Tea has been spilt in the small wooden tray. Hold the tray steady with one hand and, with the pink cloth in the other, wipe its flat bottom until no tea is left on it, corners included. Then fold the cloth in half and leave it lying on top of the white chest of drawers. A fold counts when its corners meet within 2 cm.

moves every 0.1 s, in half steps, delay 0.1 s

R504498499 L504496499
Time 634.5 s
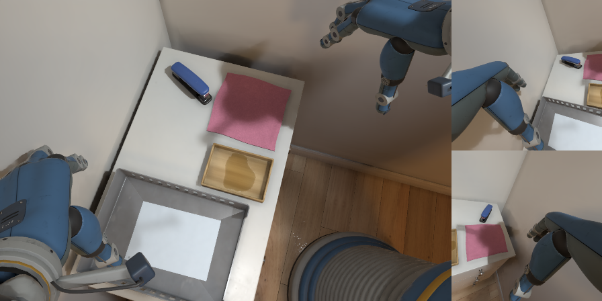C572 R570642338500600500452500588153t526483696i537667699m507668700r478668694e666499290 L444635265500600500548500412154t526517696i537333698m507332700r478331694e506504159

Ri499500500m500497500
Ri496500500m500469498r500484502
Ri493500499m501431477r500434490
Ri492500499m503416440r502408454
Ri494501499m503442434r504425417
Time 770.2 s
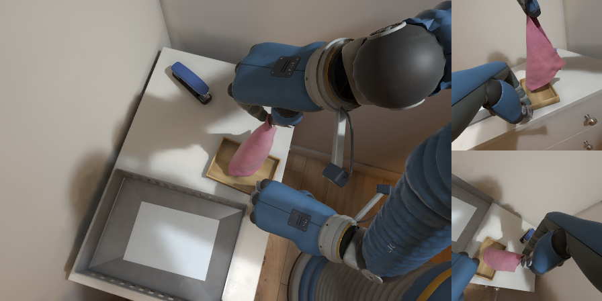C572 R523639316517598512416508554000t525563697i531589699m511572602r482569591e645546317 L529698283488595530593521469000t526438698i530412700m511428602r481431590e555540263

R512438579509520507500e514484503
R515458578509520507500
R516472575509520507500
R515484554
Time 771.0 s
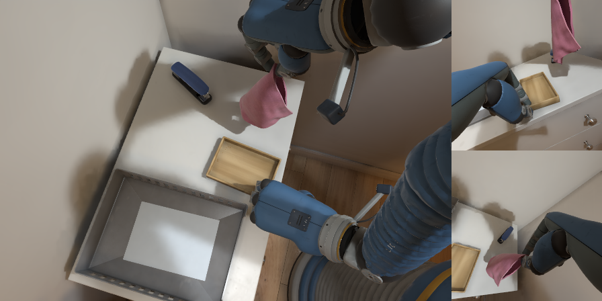C572 R525630333514598515425501566000t525563697i531589699m511572602r482569591e649542317 L528698283488595530593521469000t526438698i530412700m511428602r481431590e555540263

hold
hold
hold
hold
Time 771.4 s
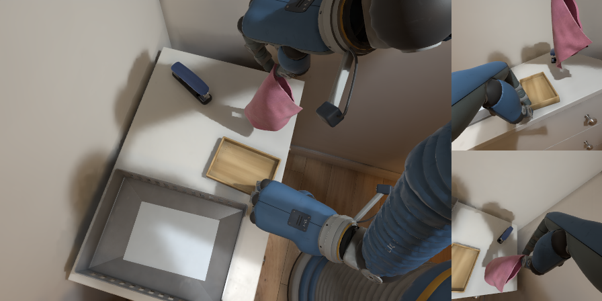C572 R525630333515598516425501566000t525563697i531589699m511572602r482569591e649542317 L529698283488595530593521469000t526438698i530412700m511428602r481431590e555540263

R506496498
hold
hold
hold
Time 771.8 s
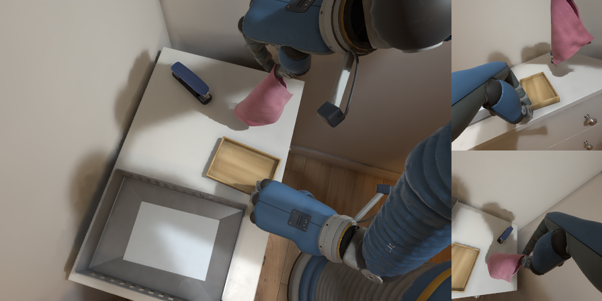C572 R526630333514598516425500566000t525563697i531589699m511572602r482569591e649541317 L529698283488595530593521469000t526438698i530412700m511428602r481431590e555540263

hold
hold
hold
R504498499
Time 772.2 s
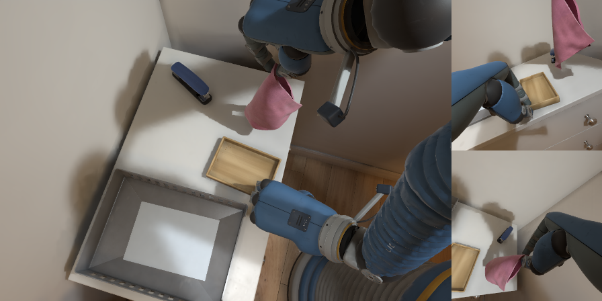C572 R526630333514598516425501566000t525563697i531589699m511572602r482569591e649541317 L529698283488595530593521469000t526438698i530412700m511428602r481431590e555540263

hold
hold
hold
hold
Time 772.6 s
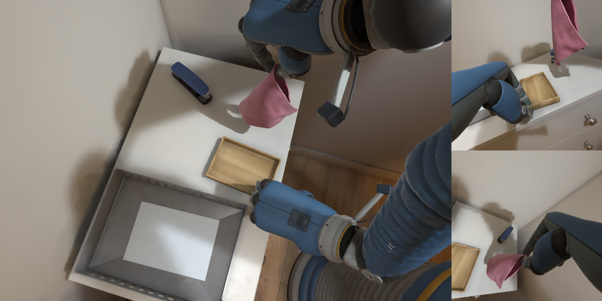C572 R526630333514598516425501566000t525563697i531589699m511572602r482569591e649541317 L529698283488595530593521469000t526438698i530412700m511428602r481431590e555540263

hold
hold
hold
hold
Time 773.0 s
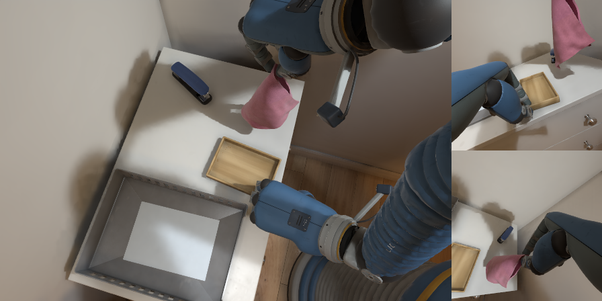C572 R526630333515598516425501566000t525563697i531589699m511572602r482569591e649541317 L529698283488595530593521469000t526438698i530412700m511428602r481431590e555540263

hold
hold
hold
hold
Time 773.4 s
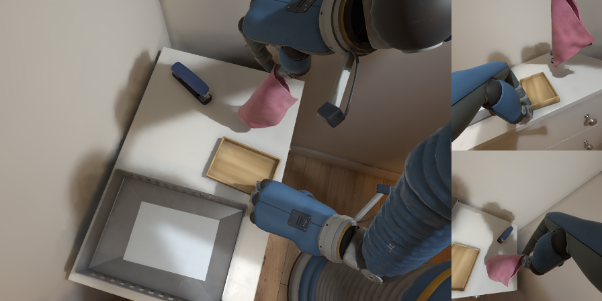C572 R526630333515598516425501566000t525563697i531589699m511572602r482569591e649541317 L529698283488595530593521469000t526438698i530412700m511428602r481431590e555540263

hold
hold
hold
hold
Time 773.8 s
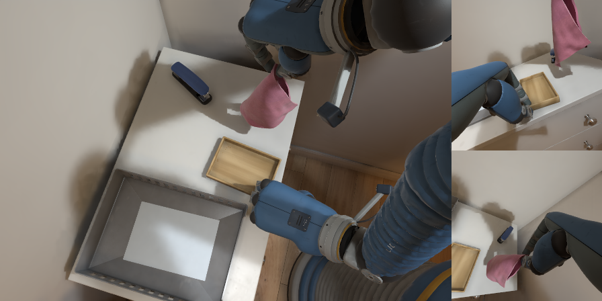C572 R526630333514598516425501566000t525563697i531589699m511572602r482569591e649541317 L529698283488595530593521469000t526438698i530412700m511428602r481431590e555540263

hold
hold
hold
hold
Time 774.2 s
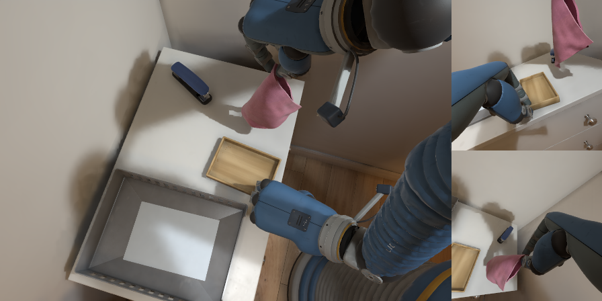C572 R526630333514598516425501566000t525563697i531589699m511572602r482569591e649541317 L529698283488595530593521469000t526438698i530412700m511428602r481431590e555540263

hold
hold
hold
hold
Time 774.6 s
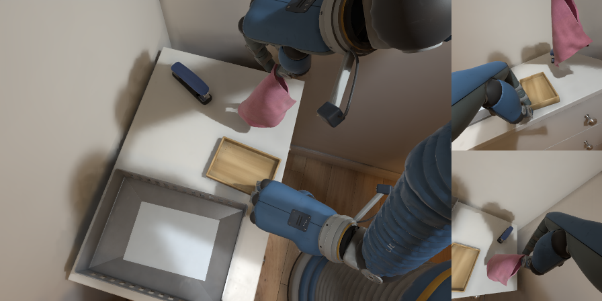C572 R526630333514598516425501566000t525563697i531589699m511572602r482569591e649541317 L529698283488595530593521469000t526438698i530412700m511428602r481431590e555540263

hold
hold
hold
hold
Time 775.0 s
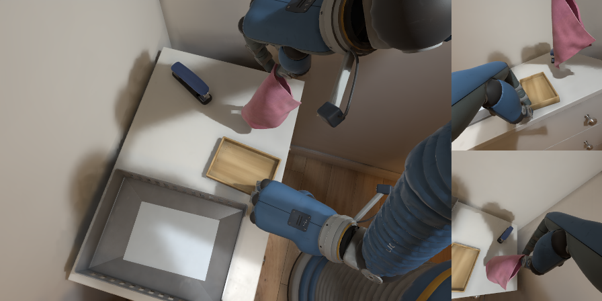C572 R526630333514598516425501566000t525563697i531589699m511572602r482569591e649541317 L529698283488595530593521469000t526438698i530412700m511428602r481431590e555540263

hold
hold
hold
hold
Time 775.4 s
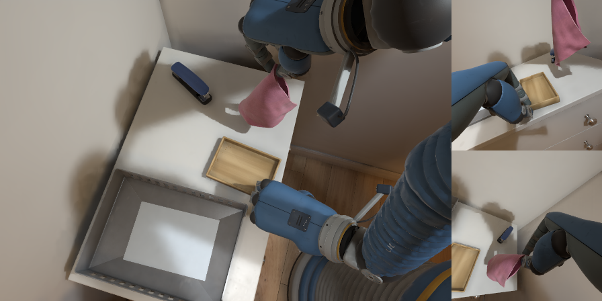C572 R526630333514598516425501566000t525563697i531589699m511572602r482569591e649541317 L529698283488595530593521469000t526438698i530412700m511428602r481431590e555540263

hold
hold
hold
hold
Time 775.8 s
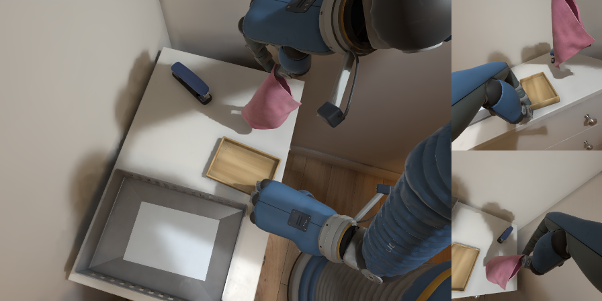C572 R526630333514598516425501566000t525563697i531589699m511572602r482569591e649541317 L529698283488595530593521469000t526438698i530412700m511428602r481431590e555540263

hold
hold
hold
hold
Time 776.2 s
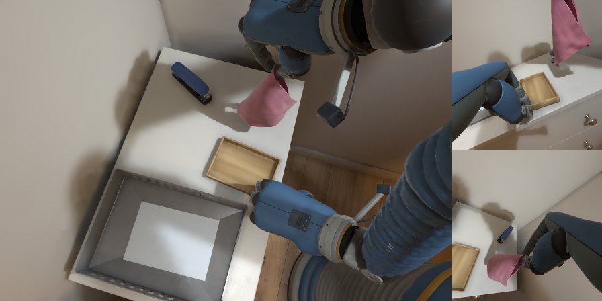C572 R526630333514598516425501566000t525563697i531589699m511572602r482569591e649541317 L529698283488595530593521469000t526438698i530412700m511428602r481431590e555540263

hold
hold
hold
hold
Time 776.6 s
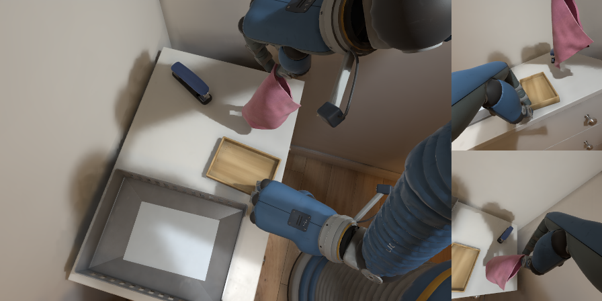C572 R526630333515598516425501566000t525563697i531589699m511572602r482569591e649541317 L529698283488595530593521469000t526438698i530412700m511428602r481431590e555540263

hold
hold
hold
hold
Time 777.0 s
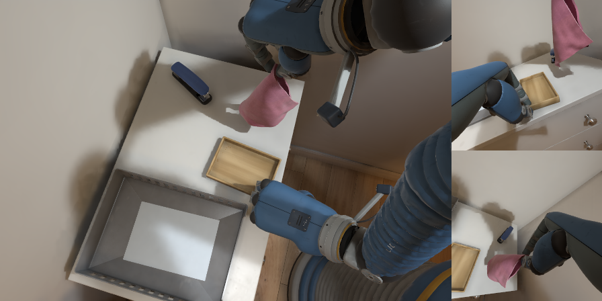C572 R526630333515598516425501566000t525563697i531589699m511572602r482569591e649541317 L529698283488595530593521469000t526438698i530412700m511428602r481431590e555540263

hold
hold
hold
hold
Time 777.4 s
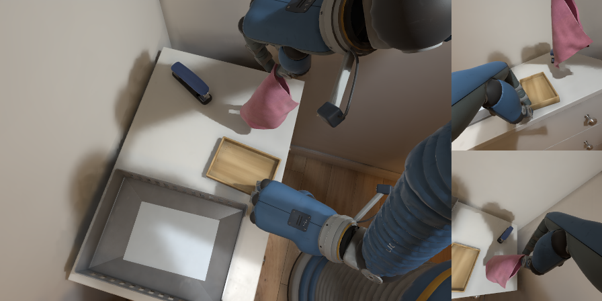C572 R526630333515598516425501566000t525563697i531589699m511572602r482569591e649541317 L529698283488595530593521469000t526438698i530412700m511428602r481431590e555540263

hold
hold
hold
hold
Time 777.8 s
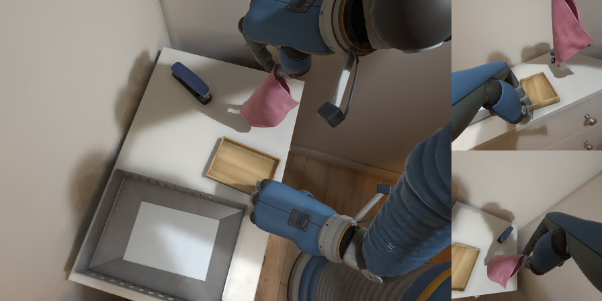C572 R526630333515598516425501566000t525563697i531589699m511572602r482569591e649541317 L529698283488595530593521469000t526438698i530412700m511428602r481431590e555540263

hold
hold
hold
hold
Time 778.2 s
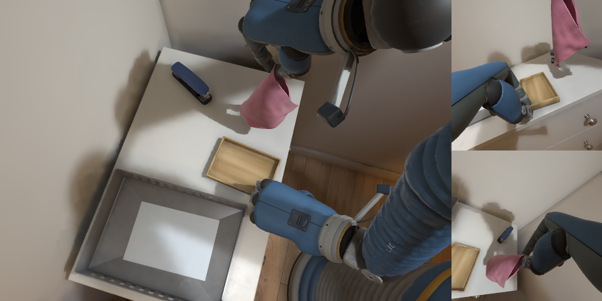C572 R526630333515598516425501566000t525563697i531589699m511572602r482569591e649541317 L529698283488595530593521469000t526438698i530412700m511428602r481431590e555540263

hold
hold
hold
hold
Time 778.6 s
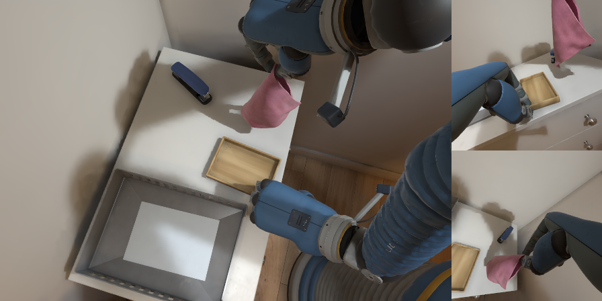C572 R526630333515598516425501566000t525563697i531589699m511572602r482569591e649541317 L529698283488595530593521469000t526438698i530412700m511428602r481431590e555540263

hold
hold
hold
hold
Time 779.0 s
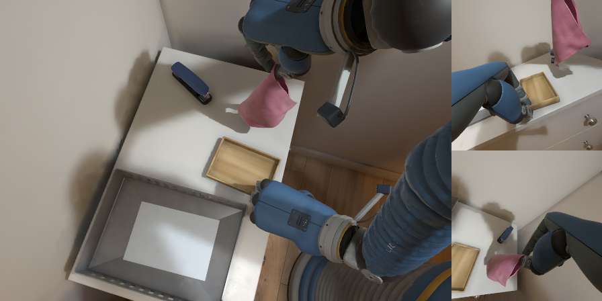C572 R526630333514598516425501566000t525563697i531589699m511572602r482569591e649541317 L529698283488595530593521469000t526438698i530412700m511428602r481431590e555540263

hold
hold
hold
hold
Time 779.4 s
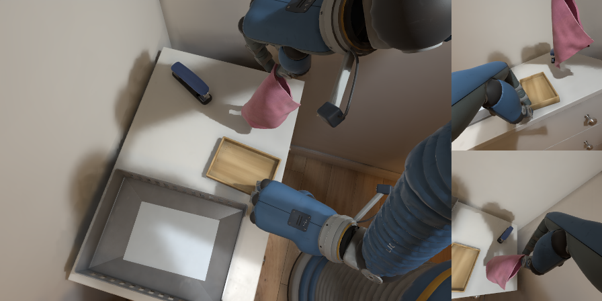C572 R526630333515598516425501566000t525563697i531589699m511572602r482569591e649541317 L529698283488595530593521469000t526438698i530412700m511428602r481431590e555540263

hold
hold
hold
hold
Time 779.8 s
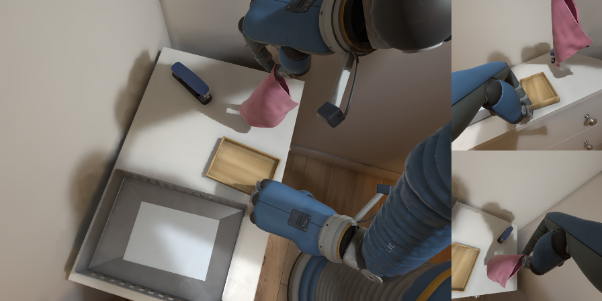C572 R526630333514598516425501566000t525563697i531589699m511572602r482569591e649541317 L529698283488595530593521469000t526438698i530412700m511428602r481431590e555540263

hold
hold
hold
hold
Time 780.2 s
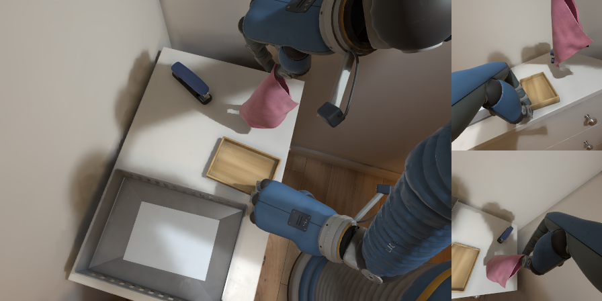C572 R526630333515598516425501566000t525563697i531589699m511572602r482569591e649541317 L529698283488595530593521469000t526438698i530412700m511428602r481431590e555540263

hold
hold
hold
hold
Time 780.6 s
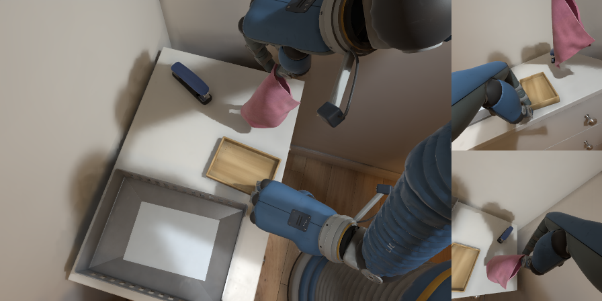C572 R526630333515598516425501566000t525563697i531589699m511572602r482569591e649541317 L529698283488595530593521469000t526438698i530412700m511428602r481431590e555540263

hold
hold
hold
R501496497
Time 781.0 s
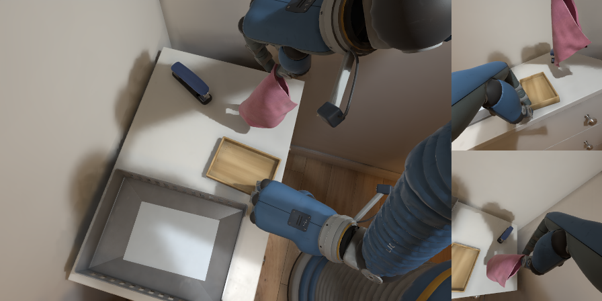C572 R526630333514598516425501566000t525563697i531589699m511572602r482569591e649541317 L529698283488595530593521469000t526438698i530412700m511428602r481431590e555540263

R493498481497498503500
R484500463495494504500e487520501
R478502449493492505500e483524500
R476504443493490505500
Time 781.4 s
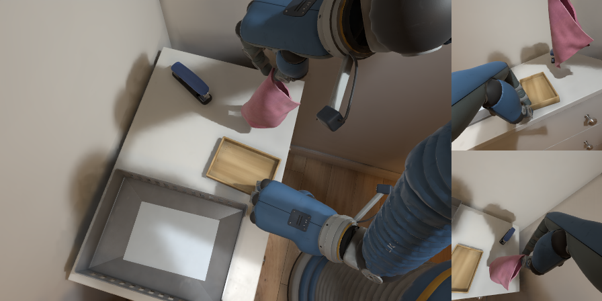C572 R524630329513598514424501565000t525563697i531589699m511572602r482569591e649542317 L529698283488595530593521469000t526438698i530412700m511428602r481431590e555540263

R476504443494490507500
R475504441492490507500
R475504441492490507500
R476506445491490505500e481524496
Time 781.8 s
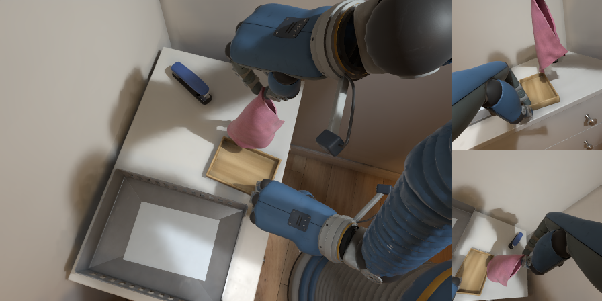C572 R518632319509599511420501560000t525563697i531589699m511572602r482569591e646544316 L529698283488595530593521469000t526438698i530412700m511428602r481431590e555540263

R482522460e483532500
R491538478e485540506
R500552494
R504554499499500503500
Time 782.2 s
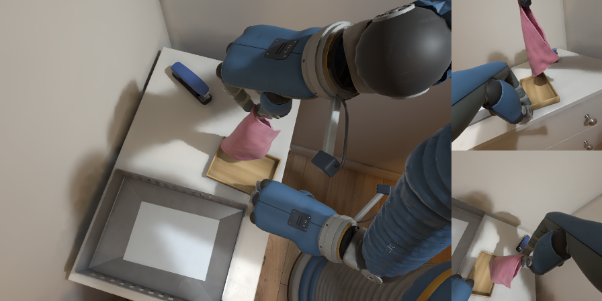C572 R515637314508599509418501557000t525563697i531589699m511572602r482569591e643547316 L528698283488595530593521469000t526438698i530412700m511428602r481431590e555540263

R504540499
hold
hold
hold
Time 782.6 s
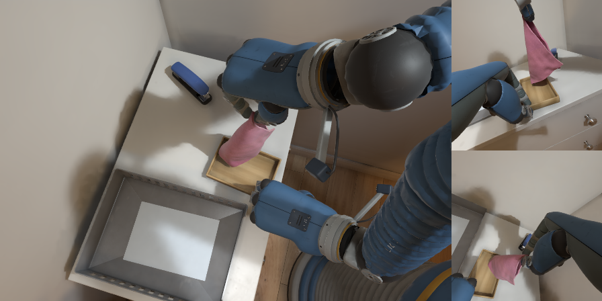C572 R515643314507599508418501557000t525563697i531589699m511572602r482569591e643550317 L529698283488595530593521469000t526438698i530412700m511428602r481431590e555540263

hold
R504496500
hold
hold
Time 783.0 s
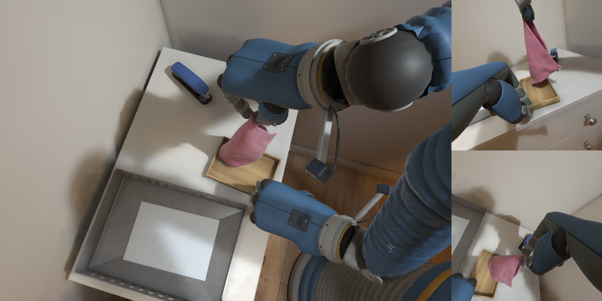C572 R515643314507599508418501557000t525563697i531589699m511572602r482569591e643550317 L529698283488595530593521469000t526438698i530412700m511428602r481431590e555540263

hold
hold
hold
hold
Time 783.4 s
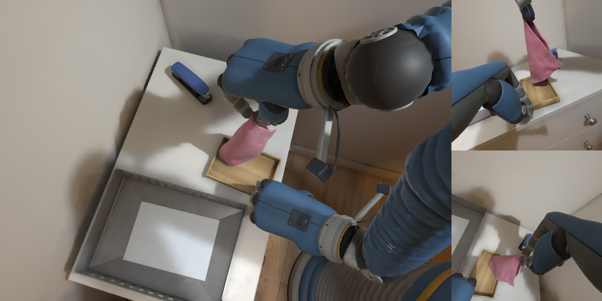C572 R515643314507599508418501557000t525563697i531589699m511572602r482569591e643550317 L529698283488595530593521469000t526438698i530412700m511428602r481431590e555540263

hold
hold
hold
hold
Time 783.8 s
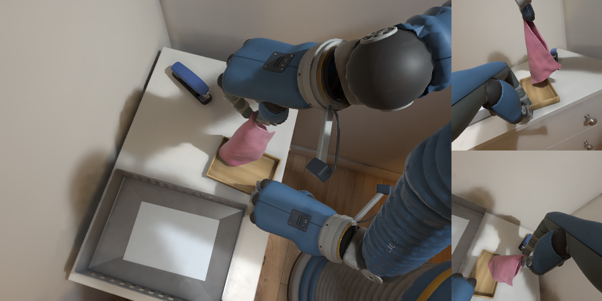C572 R515643314507599508418501557000t525563697i531589699m511572602r482569591e643550317 L529698283488595530593521469000t526438698i530412700m511428602r481431590e555540263

hold
hold
hold
hold
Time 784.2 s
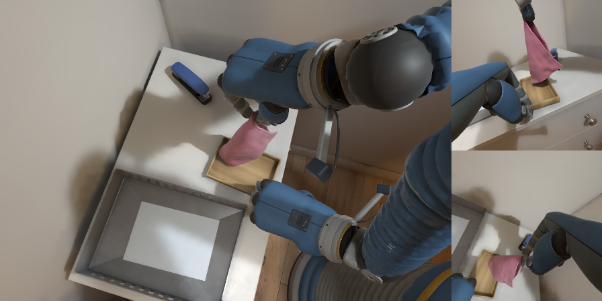C572 R515643314507599508418501557000t525563697i531589699m511572602r482569591e643550317 L529698283488595530593521469000t526438698i530412700m511428602r481431590e555540263

hold
hold
hold
hold
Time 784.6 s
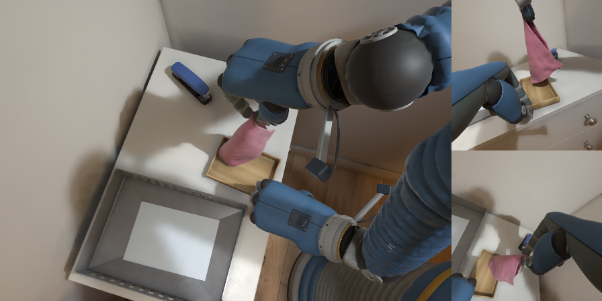C572 R515643314507599508418501557000t525563697i531589699m511572602r482569591e643550317 L529698283488595530593521469000t526438698i530412700m511428602r481431590e555540263

hold
hold
hold
hold
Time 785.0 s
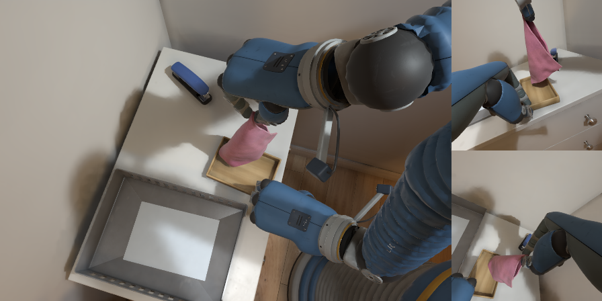C572 R515643314507599508418501557000t525563697i531589699m511572602r482569591e643550317 L529698283488595530593521469000t526438698i530412700m511428602r481431590e555540263

hold
hold
hold
hold
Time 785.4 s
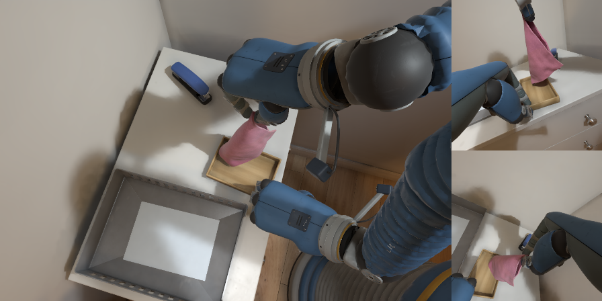C572 R515643314507599508418501557000t525563697i531589699m511572602r482569591e643550317 L529698283488595530593521469000t526438698i530412700m511428602r481431590e555540263

hold
hold
R503480503
R502468510
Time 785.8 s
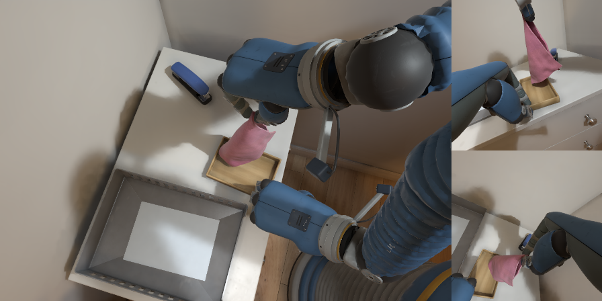C572 R515642314507599508418501557000t525563697i531589699m511572602r482569591e643549317 L529698283488595530593521469000t526438698i530412700m511428602r481431590e555540263

R504462520
R504472526e503510507
R505488530e502518510
R503500531e500524511
